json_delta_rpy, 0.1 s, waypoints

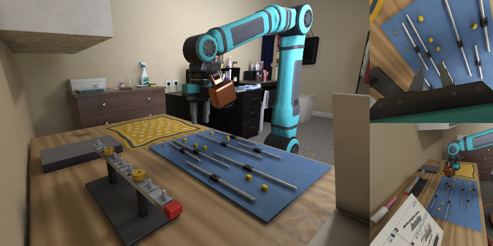R 581 -156 133, 1 0 -100, -87 49 -1, 34. Base. Camera 1112 200 303, -75 -60 -27, -62 79 -3

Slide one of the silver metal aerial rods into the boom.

{"arm": {"position": {"x": -68.5, "y": 22.6, "z": -20.0}, "rotation": {"roll": 0.5, "pitch": 0.2, "yaw": 11.5}}}
